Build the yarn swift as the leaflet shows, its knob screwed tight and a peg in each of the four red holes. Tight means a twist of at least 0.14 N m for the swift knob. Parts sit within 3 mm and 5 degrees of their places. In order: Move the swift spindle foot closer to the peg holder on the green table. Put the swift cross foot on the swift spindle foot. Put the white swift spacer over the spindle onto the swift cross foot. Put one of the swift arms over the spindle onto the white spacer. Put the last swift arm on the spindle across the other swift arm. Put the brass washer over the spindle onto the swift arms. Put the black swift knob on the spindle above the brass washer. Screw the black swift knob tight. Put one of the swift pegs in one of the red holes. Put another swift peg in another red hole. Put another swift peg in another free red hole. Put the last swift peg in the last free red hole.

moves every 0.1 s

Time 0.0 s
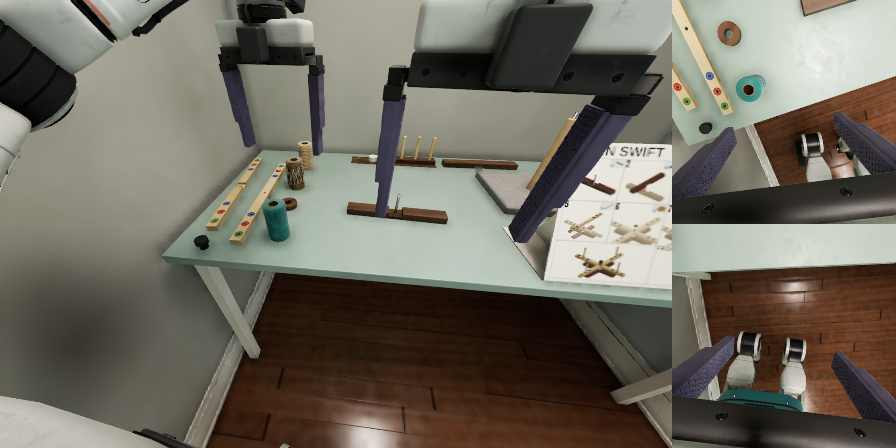C539 R529539299499600500596500470128e589505268 L475538353500600499596499471128e423505310 E517539

hold
R500498500 L500498500
R500493500e500493500 L500493500e500493500
R500486500e500486500 L500486500e499486500
R500481500e500481500 L500480500e500481500
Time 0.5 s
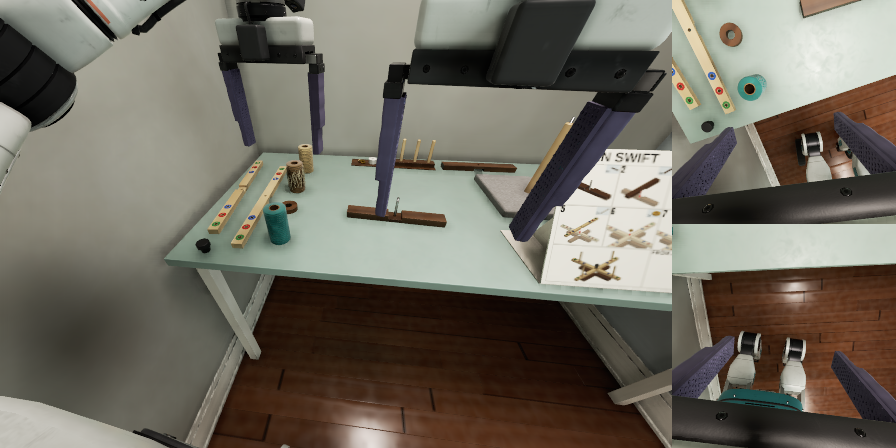C539 R529539299499600500596500470128e589506268 L475538353500600499596499471128e424506310 E517539

R500477500e499478500 L500476500e502478500
R500475500e499477500 L500475500e502477499
R500477500e499479500 L500478500e500479500
R500479500e500479500 L500479500e500479500
R500480500e500479500 L500480500e500479500
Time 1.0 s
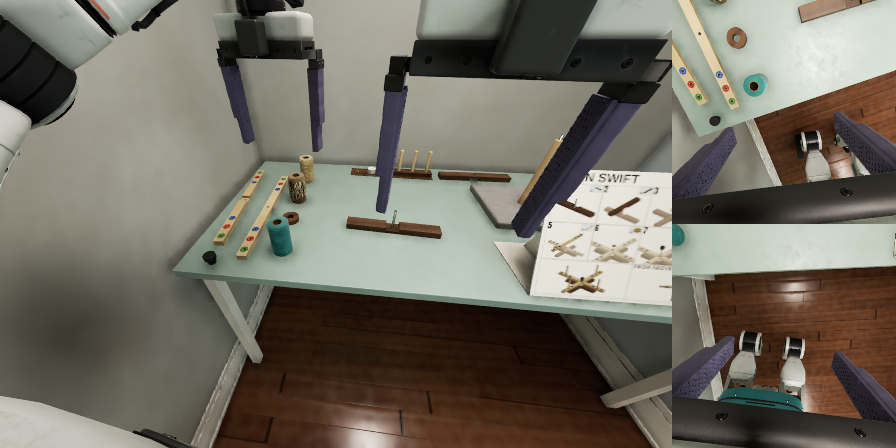C539 R529538299500600500596500470128e588506268 L475537353500600499596499471128e424505310 E517539

R500480500e500480500 L500480500e500480500
R500481500e500480500 L500481500e500480500
R500480500e500480500 L500480500e500480500
R500480500e500480500 L500480500e500480500
R500480500e500480500 L500480500e500480500
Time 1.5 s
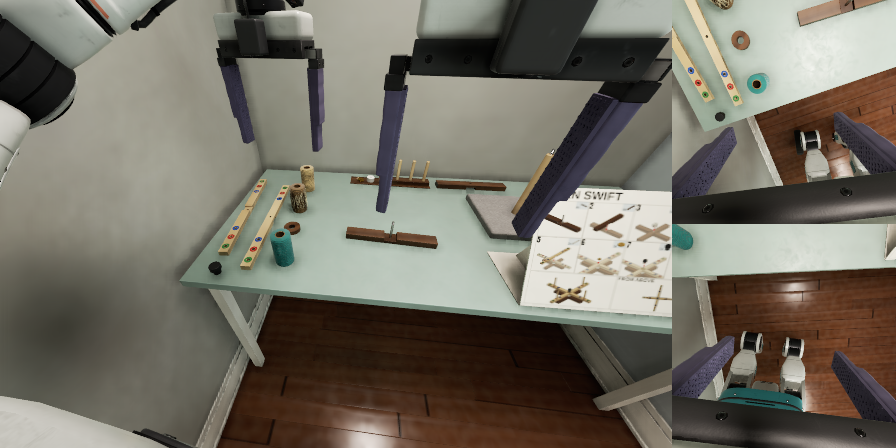C539 R529537299499600500596500470128e588506268 L475537353500600499596499471128e424505310 E517539

R500481500e500480500 L500481500e500480500
R500483500e501482500 L500483500e499482501
R500488500e502485501 L500488500e497485501
R500494500e502492501 Le498491501
R500499500 L500499500
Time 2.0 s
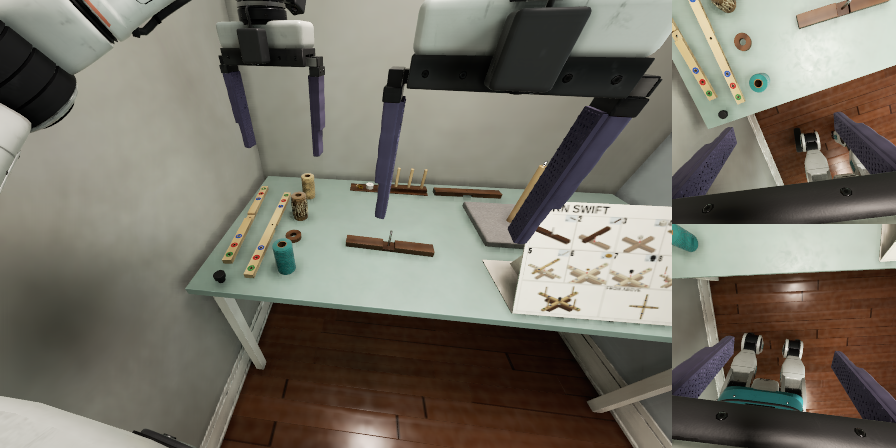C539 R529540299499600500596500470128e589506268 L475539353500600499596499471128e423505310 E517539

hold
hold
L500499500
L500500500
R506502499500506500500e507496494 L502504494
R513506496500514500500e515492487 L505510486e490497496
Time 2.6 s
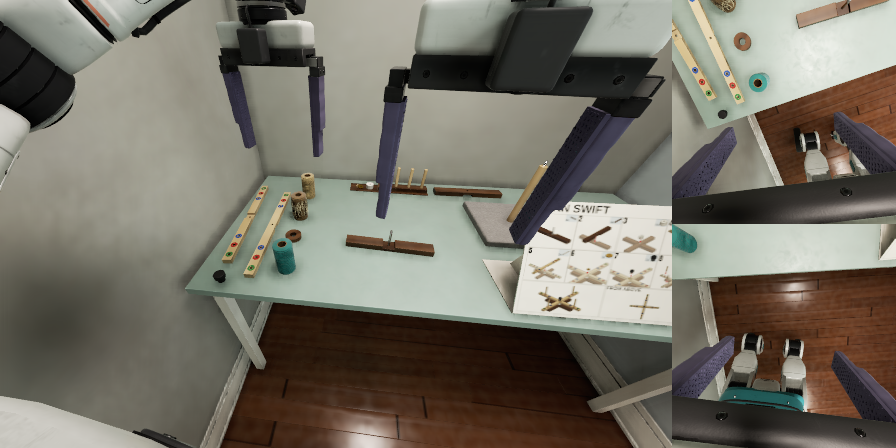C539 R530540299500600500594500467128e590505267 L475539352500600499596499471128e423505310 E517539

R518509494500517500500e520491482 L509515481e488493493
R522511493500517500500e522492479 L512518479e490495494
R525512494500518500500e523492476 L513521477e491501497
R528512495500518500500e523491473 L513522474
R529513493500517500500e522492472 L513523472
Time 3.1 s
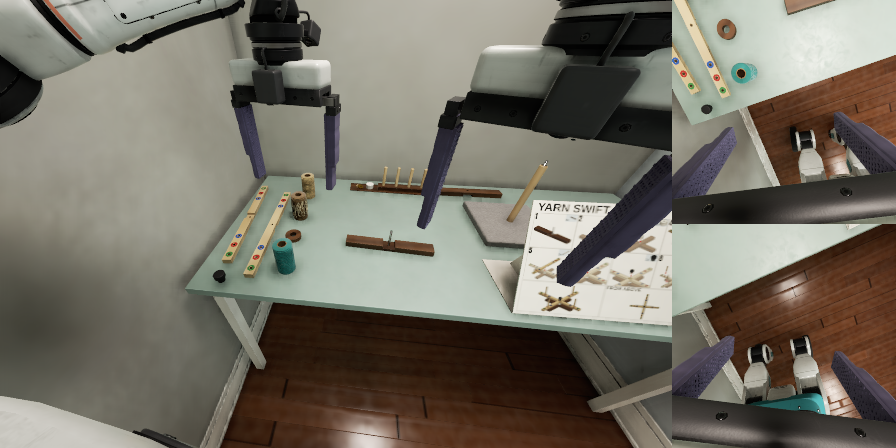C539 R543546296500600500578500437128e602500255 L482550340500600500596500471128e417504307 E517539

R530514492500517500500e522500475 L515526470
R530513493500517500500e521506479 L515526470
R529512494500517500500e519507481 L513524472
R526511494500518500500 L512522474
R525511494499518500500 L511520476
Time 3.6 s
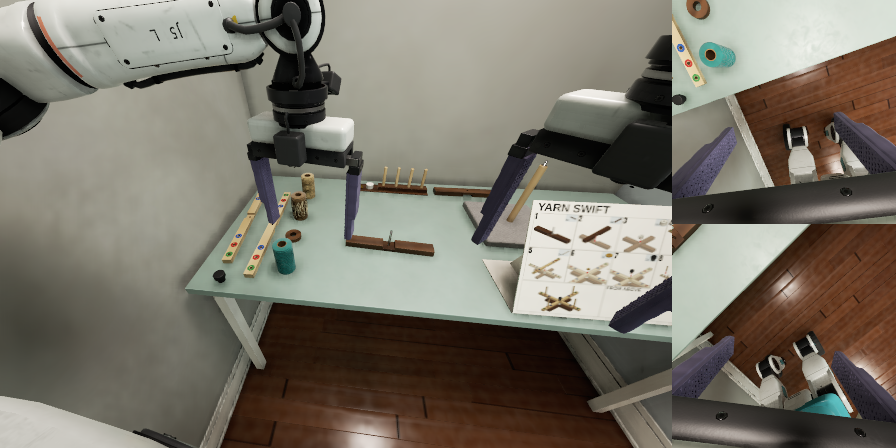C539 R559553292499600501552501415128e614502242 L489564324500600500596500471128e416507309 E517539

R523510495499517500500 L510517480
R520510496500517500500 L509514485
R512506497500511499500 L505509491
hold
hold
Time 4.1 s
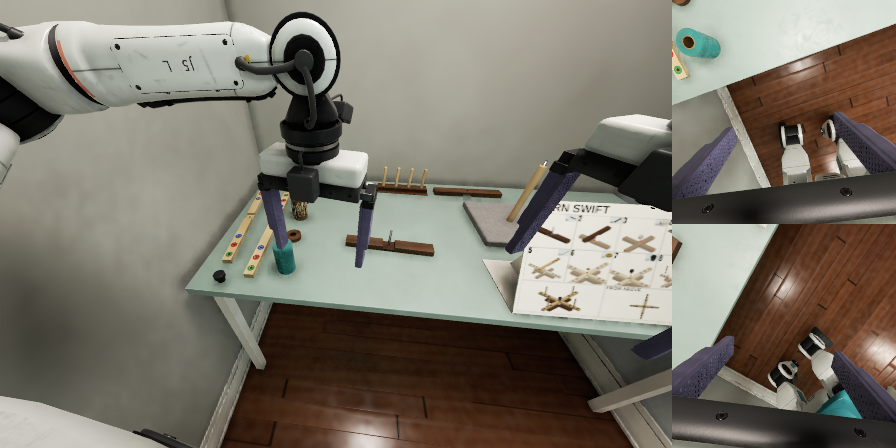C539 R567557290500600500531500405128e619506237 L493570317500600499596500471128e418508310 E517539

R499500500500500500500
R500500500
hold
L500500500 B504500498
B514500494
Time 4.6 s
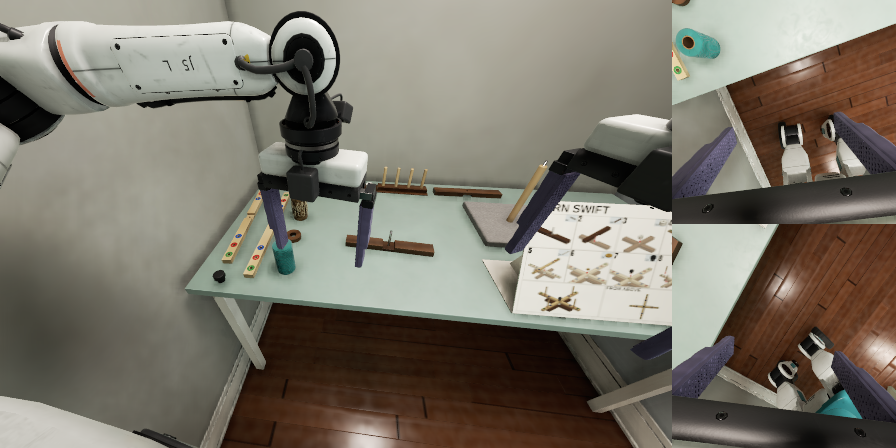C539 R567557290500600500531500405128e619506237 L493570317500600499596499471128e418508310 E517539

B526500488
B537499483
B546499479
B553499475
B558499473
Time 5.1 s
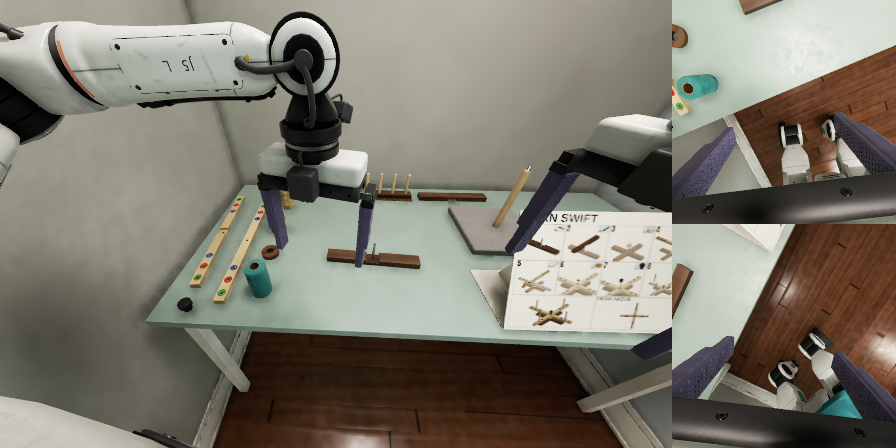C539 R567557290500600500531501405128e619506237 L493570317500600499596499471128e418508310 E517539

B562498471
B563498470
L501500500 B563498470
B560498472
B555499474
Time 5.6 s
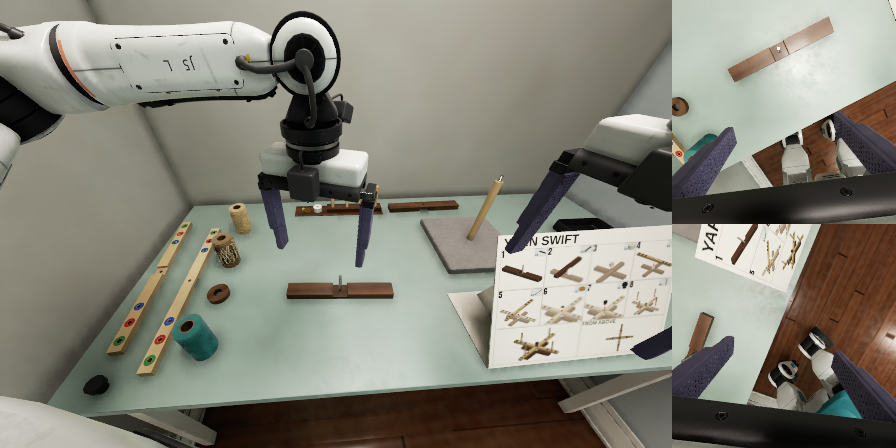C539 R567557290499600500531500405128e619506237 L493570317500600499596499471128e418508310 E517539

B549499477
B541499481
B531500486
B519500491
B508500496
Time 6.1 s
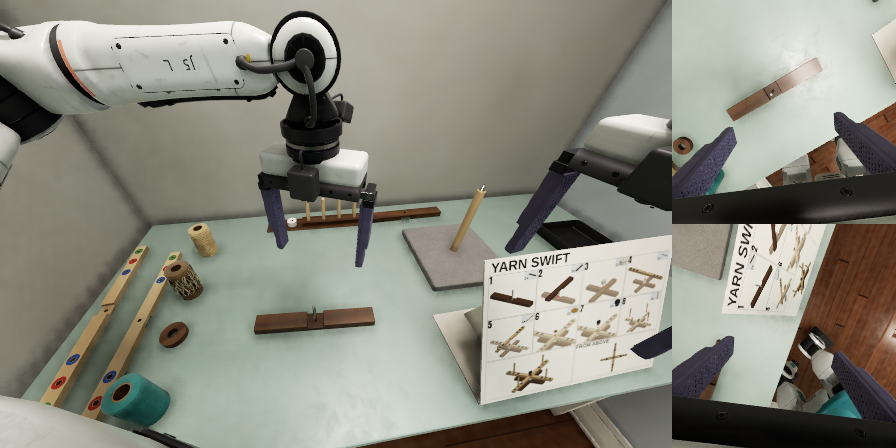C539 R567557290499600500531500405128e618506236 L493570317500600499596499471128e418508309 E517539

B501500501
B499500506
B500500511
B500500516
B500500520
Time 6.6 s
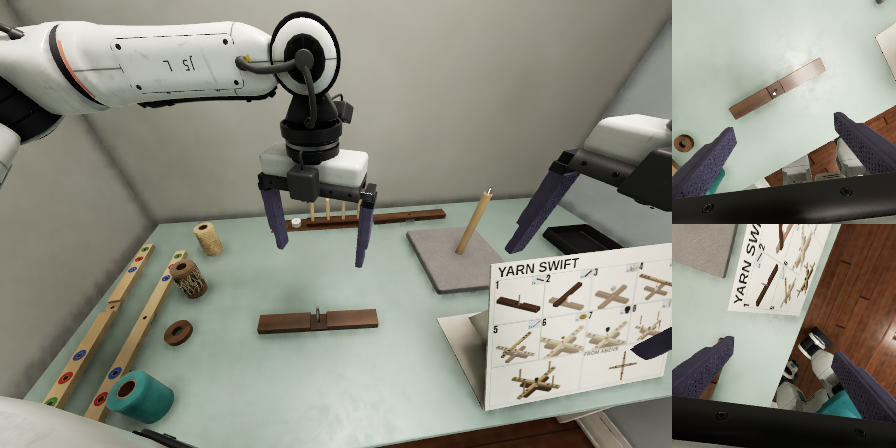C539 R567557290499600500531500405128e618506237 L493570317500600499596499471128e418508310 E517539

L499500500 B500500525
L499500500 B499500530
B499500535
R499500500 B499500539
B499500543
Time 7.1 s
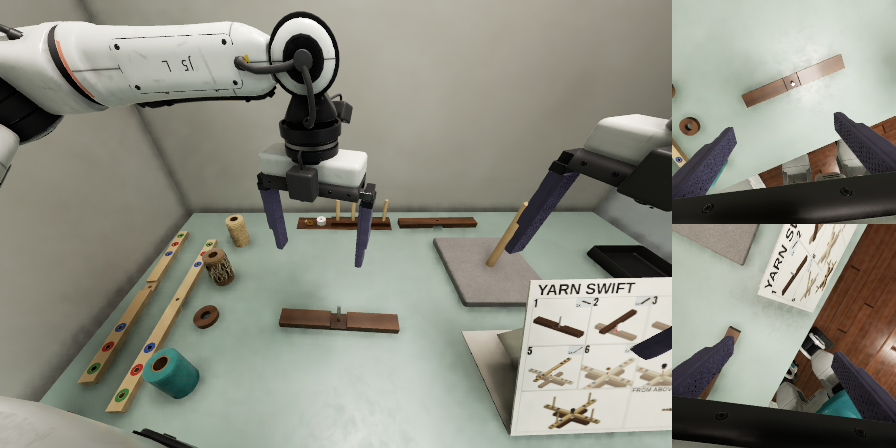C539 R567557290500600500531500405128e618506237 L493570317500600499596499471128e417508310 E517539

R500500501 B498500547
B498500551
B498500555
L499500500 B498500559
B498500562
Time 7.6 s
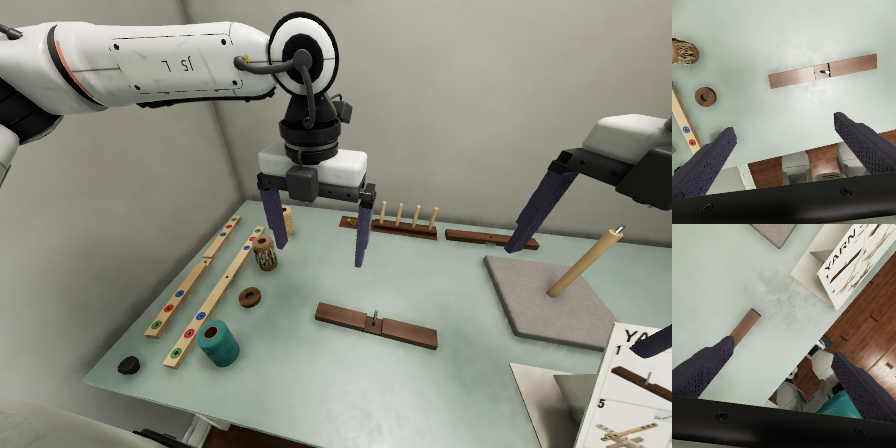C539 R567557290500600500531500405128e618506237 L492570317500600499596499471128e417508310 E517539

R499500500 B498500565
B498499568
B498499571
B497500573
B497500576
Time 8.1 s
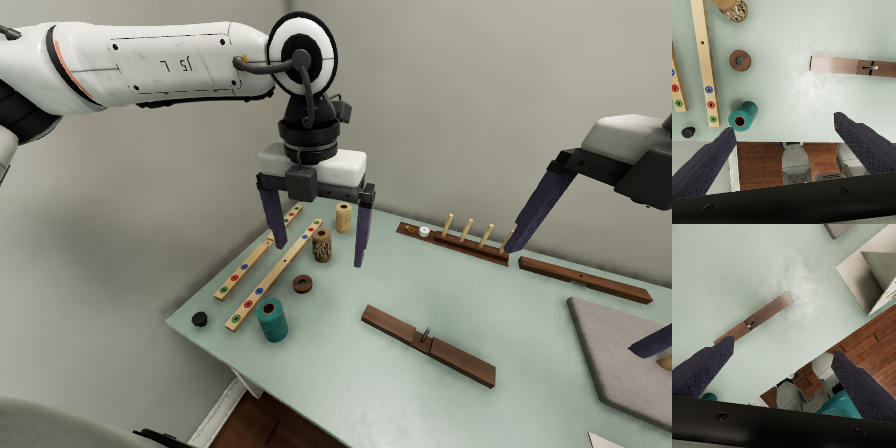C539 R567557290499600500531500405128e618506237 L492570317500600499596499471128e417508310 E517539

B498500578
B498500579
B497500581
B497500582
B497500583
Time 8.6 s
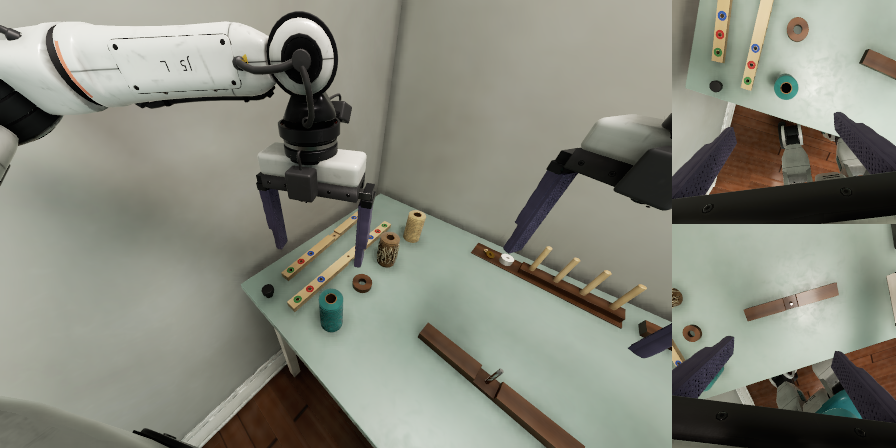C539 R567557290500600500531500405128e618506237 L492570317501600499596499471128e417508310 E517539

B497500584
B497499584
B497499584
R500500500 B498500584
B498500583
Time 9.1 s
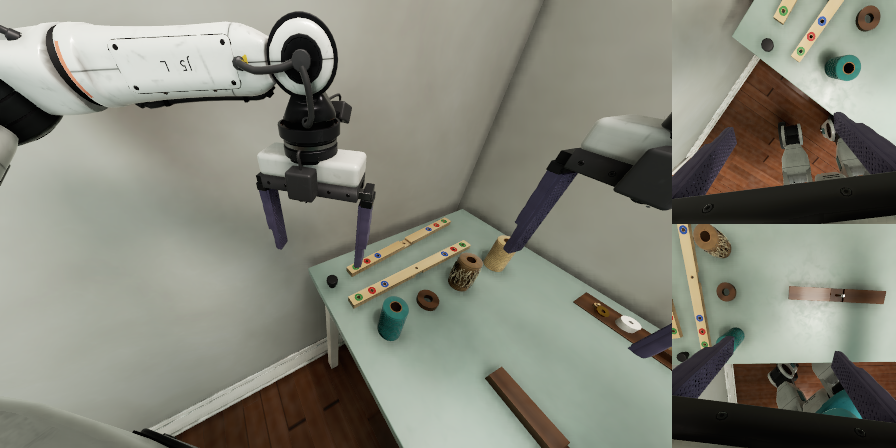C539 R567557290500600500531500405128e618506238 L492570317501600499596499471128e417508310 E517539

B497500583
B497500582
B497500580
B497500578
B498500577
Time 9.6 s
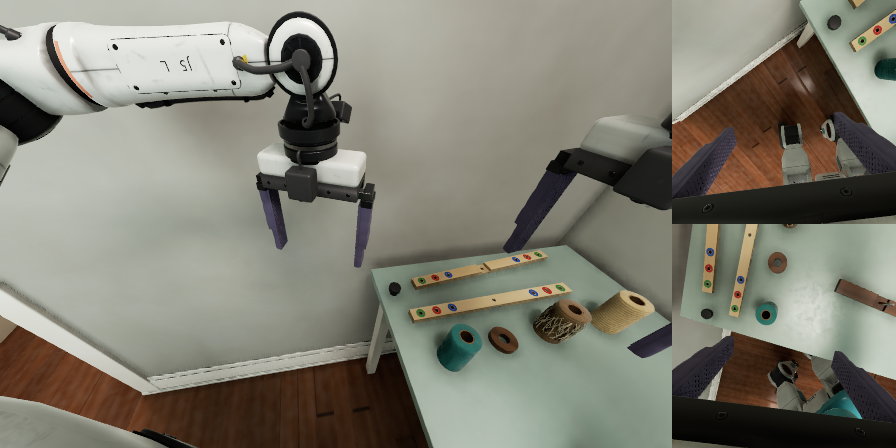C539 R567557290500600500531500405128e618506237 L492570317501600499596499471128e417508310 E517539

B498499575
B498499572
B497500569
B498500566
B498500563
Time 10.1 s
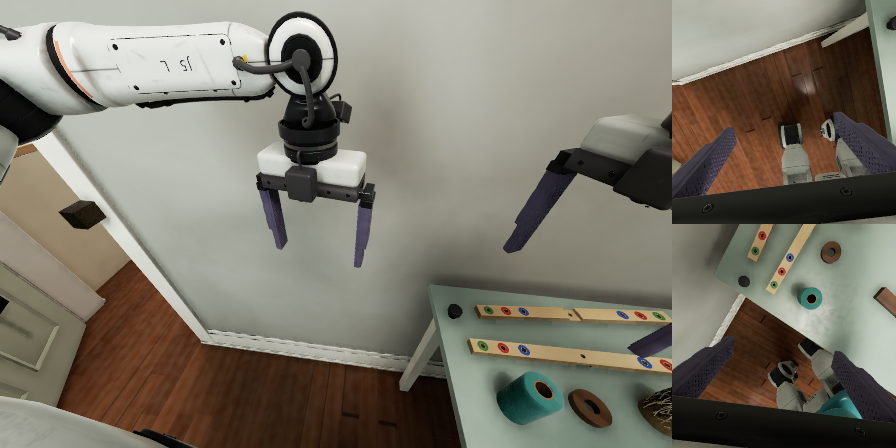C539 R567557290500600500531500405128e618506238 L492570317501600499596499471128e417508310 E517539

B498500560
B498500557
R500500499 B498500553
B498500549
B499500545
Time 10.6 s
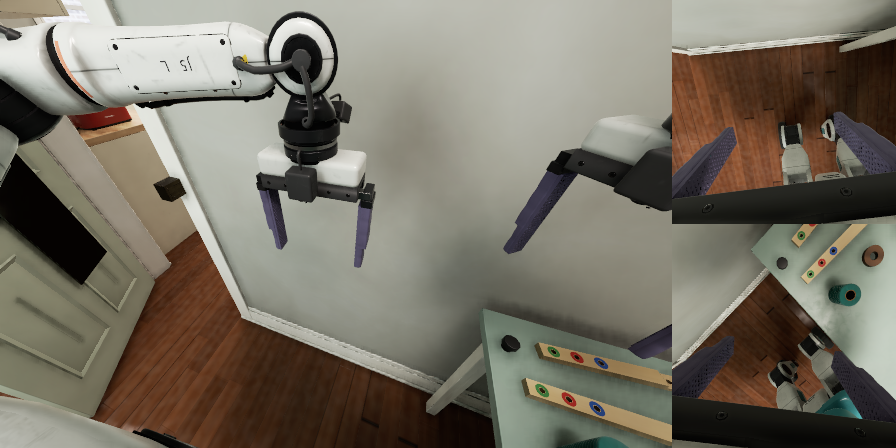C539 R567557290500600500531500405128e618506237 L492570317501600499596499471128e417508310 E517539

B499500541
B499500536
L501500500 B499500532
B499500527
R501500500 B499500523
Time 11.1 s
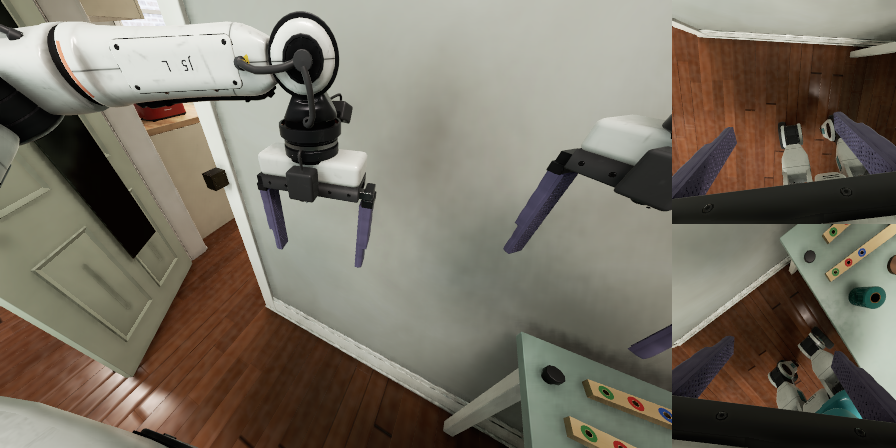C539 R567557290500600500531500405128e618506237 L493570317501600499596499471128e418508310 E517539

B499500518
R501500499 B500500513
B500500508
L501500500
hold
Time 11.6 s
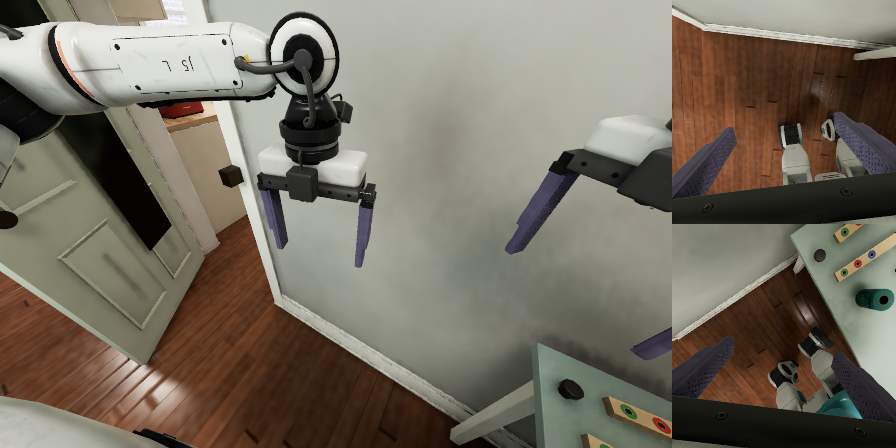C539 R567557290500600500531500405128e619506237 L493570317500600499596499471128e418508310 E517539

hold
hold
hold
B498500499
B491500496
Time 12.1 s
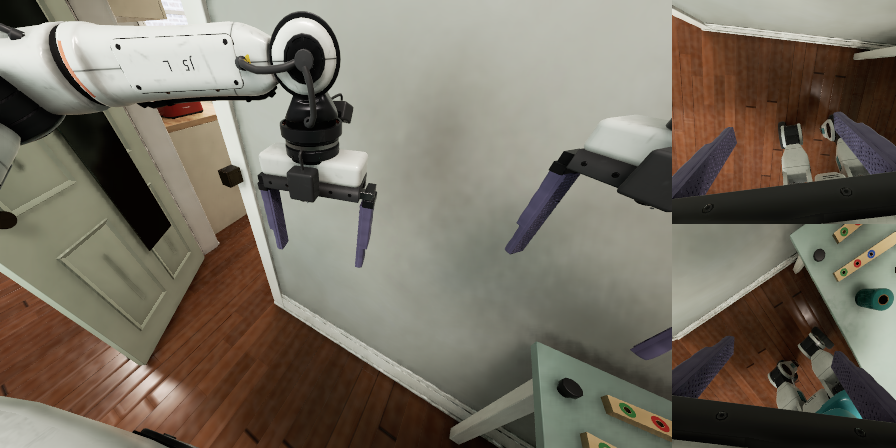C539 R567557290500600500531500405128e619506237 L493570317500600499596499471128e418508310 E517539

B481500491
B470500485
B460501480
B452501476
B446501473
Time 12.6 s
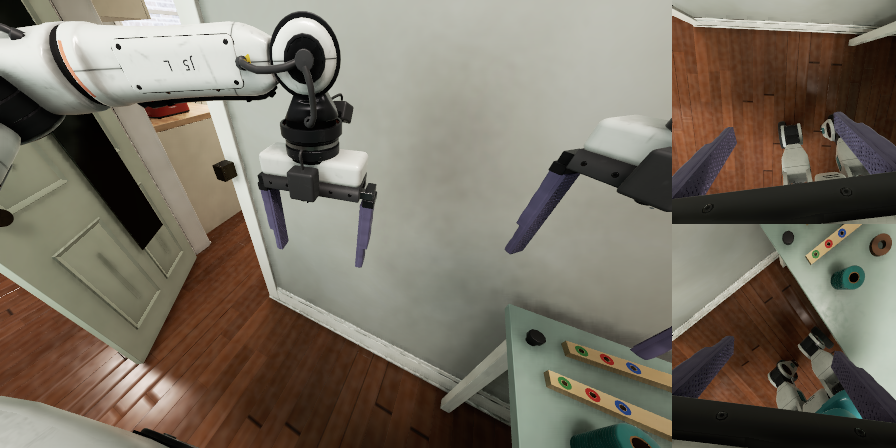C539 R567557290499600500531500405128e619506241 L493570317500600499596499471128e418508312 E517539

B441502471
B437502469
R500499499 L500500500 B435502468
B436502468
R500500500 B438502469
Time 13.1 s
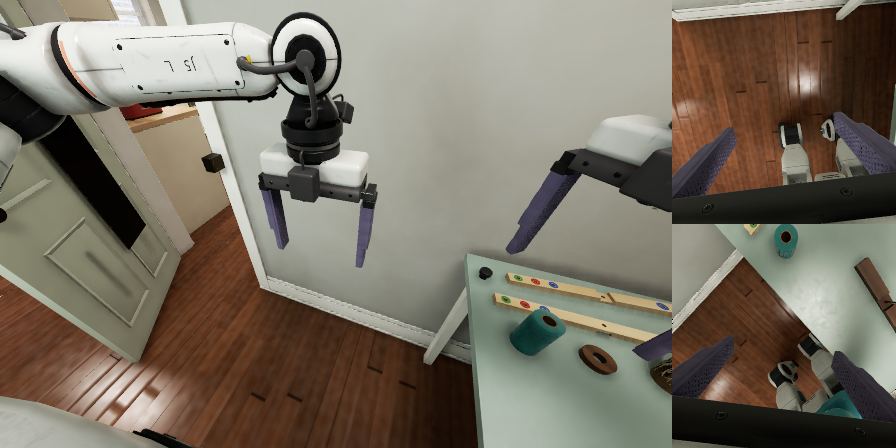C539 R568557289499600500531501405128e619506242 L493570317500600499596500471128e418508313 E517539

B441502470
B446501473
L500500500 B453501476
B461501481
B471501485
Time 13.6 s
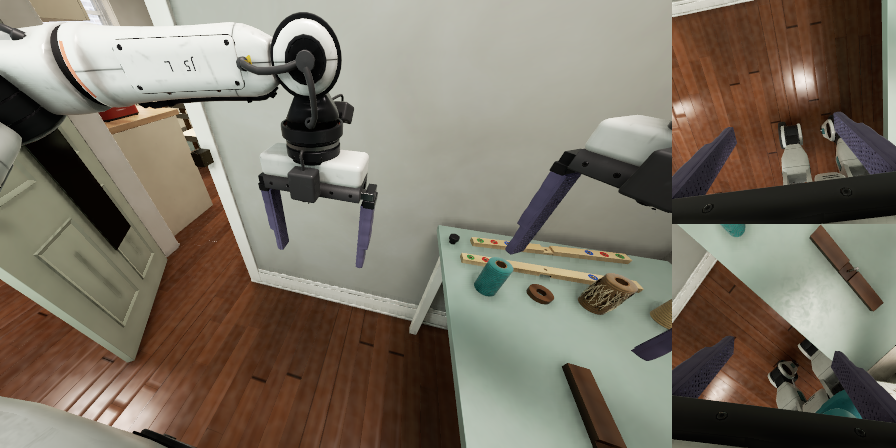C539 R567557290500600501531501405128e619506239 L493570317500600499596500471128e418508311 E517539

L499500501 B481500490
R500501502 B491500495
hold
hold
hold
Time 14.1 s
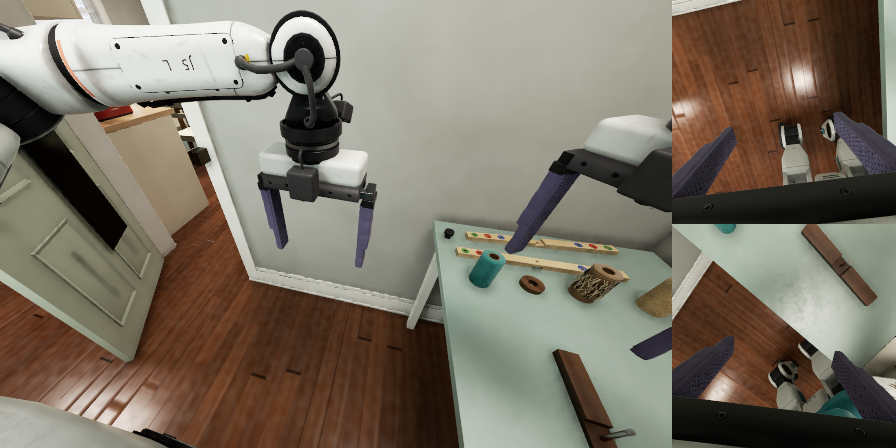C539 R567557290500600500531500405128e619506237 L493570317500600499596499471128e418508310 E517539

hold
hold
E489500
E463500
E430500
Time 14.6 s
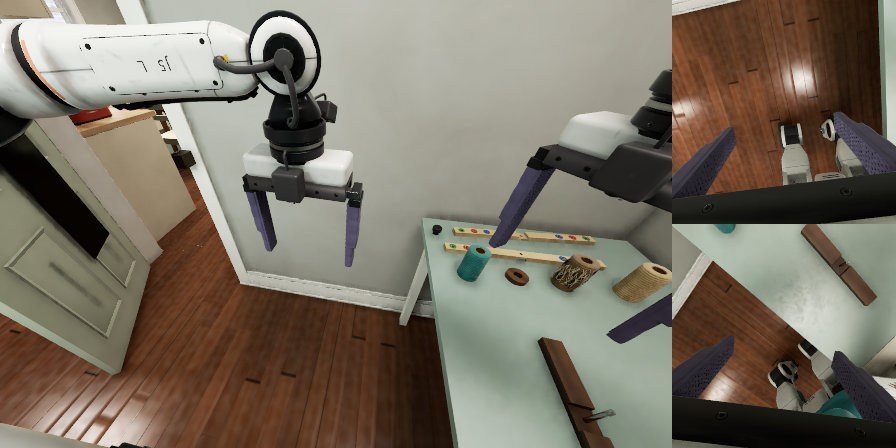C539 R562557295500600500539500408128e617506248 L485570316500600499598499479128e411508302 E512539

E399500
E380500
E376500
E389500
E417500
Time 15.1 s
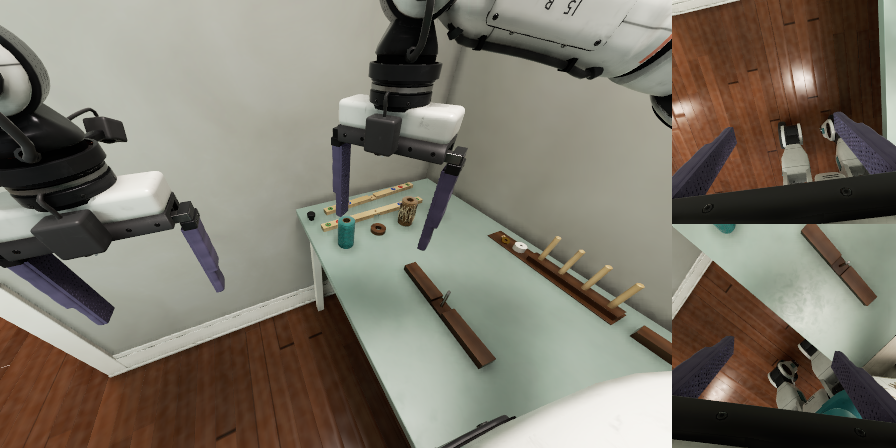C539 R512557319500600500585500448128e585506313 L437570292501600500592499540128e385508237 E477539

hold
hold
hold
hold
hold
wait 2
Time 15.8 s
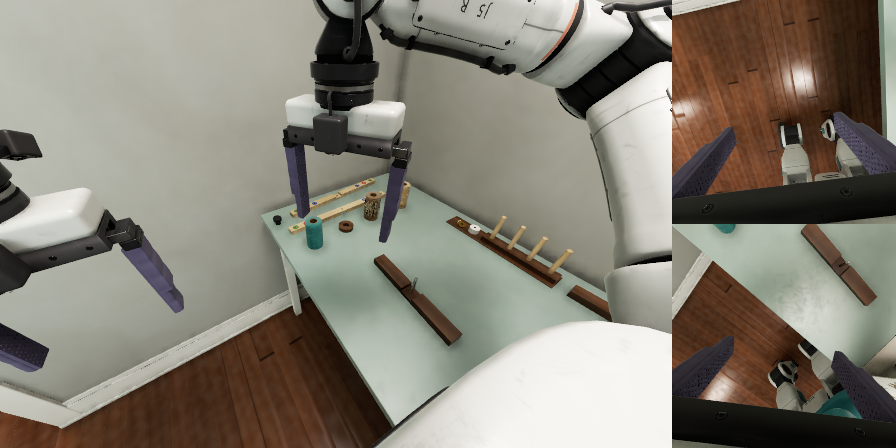C539 R502557320500600500591500458128e575506322 L431570284501600500587499550128e385508224 E470539

R501484500500504500492
R506470500500510500481
R521472505500517500500
R537481513500524500484
R545494522500527500500e537509489
